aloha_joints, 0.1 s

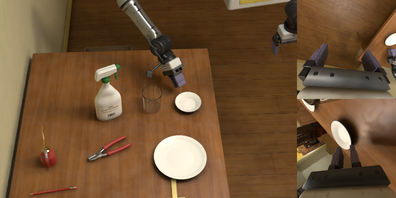R joints 65 103 -100 131 53 -16 112, 352 -429 65, 65 31 -69, -63 -30 -72, 21. L joints 85 7 -65 98 89 -115 90, 447 -42 279, 0 0 -100, 0 -100 0, 94. Torso joints 306. Base. Camera 1662 -812 1593, -63 12 -77, 20 98 -1
[1.485, 0.126, -1.129, 1.719, 1.546, -2.009, 1.569, 1.00, 1.141, 1.802, -1.747, 2.282, 0.923, -0.274, 1.948, 0.23, 0.306, 0.000, 0.000, 0.000]

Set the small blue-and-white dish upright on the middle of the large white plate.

[1.486, 0.126, -1.129, 1.717, 1.546, -2.009, 1.567, 1.00, 1.177, 1.862, -1.813, 2.284, 0.846, -0.252, 2.025, 0.23, 0.306, 0.000, 0.000, 0.000]
